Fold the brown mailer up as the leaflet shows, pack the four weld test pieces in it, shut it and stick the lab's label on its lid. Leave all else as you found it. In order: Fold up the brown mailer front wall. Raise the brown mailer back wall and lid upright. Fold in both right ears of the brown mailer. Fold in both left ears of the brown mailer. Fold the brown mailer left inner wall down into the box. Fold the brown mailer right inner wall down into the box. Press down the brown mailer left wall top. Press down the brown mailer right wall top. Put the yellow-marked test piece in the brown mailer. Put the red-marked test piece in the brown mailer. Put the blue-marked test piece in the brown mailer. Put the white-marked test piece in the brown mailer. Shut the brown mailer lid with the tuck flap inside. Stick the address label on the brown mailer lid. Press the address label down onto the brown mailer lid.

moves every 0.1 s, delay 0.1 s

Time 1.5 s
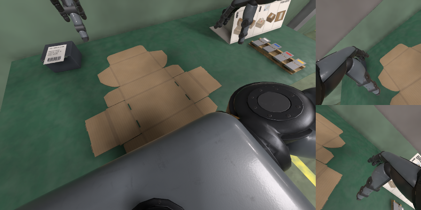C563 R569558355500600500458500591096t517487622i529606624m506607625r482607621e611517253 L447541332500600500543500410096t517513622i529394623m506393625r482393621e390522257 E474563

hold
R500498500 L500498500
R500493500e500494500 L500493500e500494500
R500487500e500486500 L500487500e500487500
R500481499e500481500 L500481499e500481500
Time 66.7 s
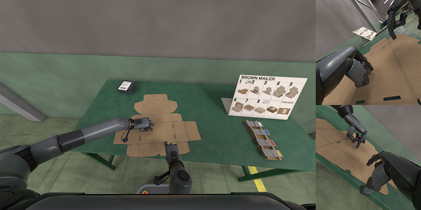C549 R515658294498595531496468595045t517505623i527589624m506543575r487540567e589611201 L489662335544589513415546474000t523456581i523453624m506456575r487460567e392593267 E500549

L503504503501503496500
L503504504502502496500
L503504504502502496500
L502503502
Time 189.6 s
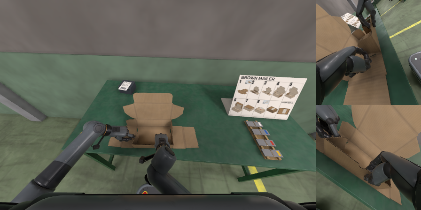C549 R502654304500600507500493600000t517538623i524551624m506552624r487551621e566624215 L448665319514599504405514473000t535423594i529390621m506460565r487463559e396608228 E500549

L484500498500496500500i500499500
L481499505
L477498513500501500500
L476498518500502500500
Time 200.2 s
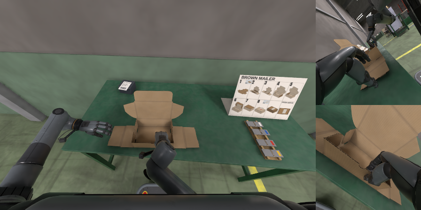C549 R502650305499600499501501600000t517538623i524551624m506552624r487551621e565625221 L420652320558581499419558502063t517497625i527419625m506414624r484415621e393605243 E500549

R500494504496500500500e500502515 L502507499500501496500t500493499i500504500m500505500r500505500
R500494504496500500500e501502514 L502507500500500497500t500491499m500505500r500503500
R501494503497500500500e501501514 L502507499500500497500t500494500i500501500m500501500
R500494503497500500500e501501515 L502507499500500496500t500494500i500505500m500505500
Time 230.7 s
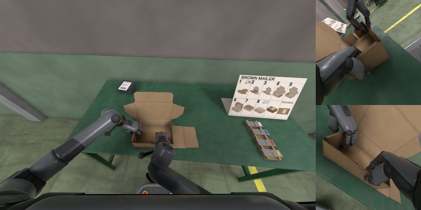C549 R502653306500600503503497600000t517537623i524550624m506552625r487551621e574624229 L463663326501600501400501502004t516455621i525436623m506435623r486434620e395604253 E500549

L499508499
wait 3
L500506498t503490497i500505499m500503499r500502500
L500505498t499500500i500501500m500501500r500500501
L501504498t500501500i500499500m500499500r500499500
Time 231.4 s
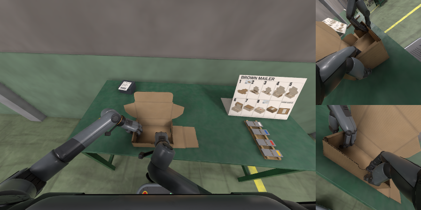C549 R502653306500600503503497600000t517537623i524550624m506552624r487551621e573624229 L463663326501600501400501502004t517456622i525436624m506435623r486434620e395604253 E500549

L502502498t500501499i500498500m500498500r500498500
L502500499t501501499i500497500m500497500r500497499
R500505500 L502499499t501501499i500496500m500497500r500496500
L502499500t501515501i501489501m500491501r499491500
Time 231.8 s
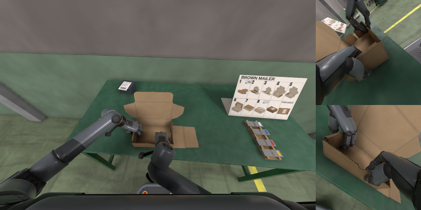C549 R502653306500600503503497600000t517537623i524550624m506552624r487551621e574624229 L463663325501600500400501501010t516460622i525433624m506432623r486432620e395604253 E500549

Lt501523501i501488501m500489501r499491501
Rt506526488m500497498 Lt501523501i501492501m500492501r499494500
Lt500511501i500498500m500497501r500499500
Li500502500m500502501r500502500
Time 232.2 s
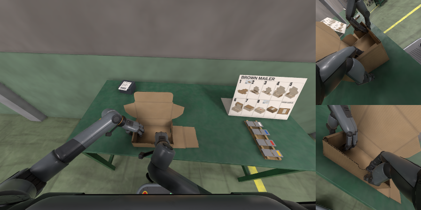C549 R502653306500600503503497600000t517537623i524550624m506552624r487551621e574624229 L464663325501600500400501501043t517481623i526422625m506422624r485423621e395604253 E500549

Li500503500
Lr500501500
Li500501500
hold
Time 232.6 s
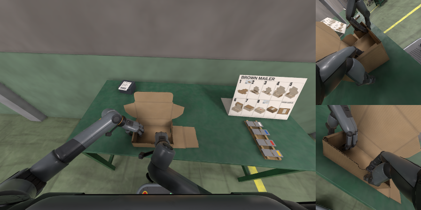C549 R502653306499600503503497600000t517537623i524550624m506552624r487551621e574624229 L463663325501600500400501501040t517482624i526425625m506425625r485425621e395604253 E500549

L499500501
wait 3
L500494500t500495500i500505500m500506500r500505500
L501488500499501500500
L501485500m500506500
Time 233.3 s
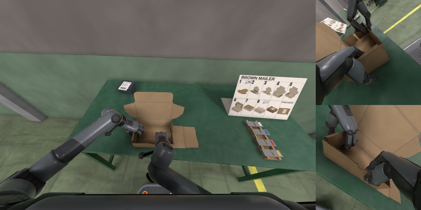C549 R502653306500600503503497600000t517537623i524550624m506552624r487551621e574624229 L464660325501600500400501502034t517479624i526429625m506429625r485428621e395603254 E500549

L501485501500501501500t500496500i500503500r500503500
L501485500t500494499i500503499m500502499
L501485500500501500500t500499500i500502500m500501500
L501491500t500497500i500502500m500502500
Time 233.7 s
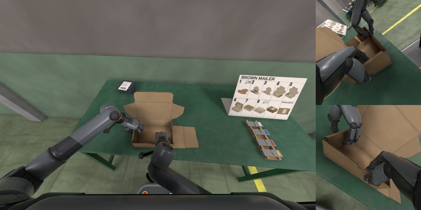C549 R502653306499600503503497600000t517537623i524550624m506552624r487551621e574624229 L464654325500600500400500503025t517474623i525432624m506432624r485431621e393602255 E500549

L500497500t501491498i500505499m500503499
Lt500500501i500500501m500499500
Lt500502500i500499500m500499500
Lt499502501i500500501m500502501r500502500
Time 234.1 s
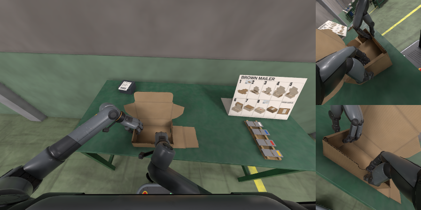C549 R502653306500600503503497600000t517537623i524550624m506552624r487551621e574624229 L464653325500600500400500504023t517472623i525433625m506432624r485431621e393601255 E500549

Lt500496500i500505500m500505500r500504500
Lt500496500i500504500m500505500r500504500
Lt500495500i499505500m500506500r500504500
Lt500496500i500505500m500505500r500504500
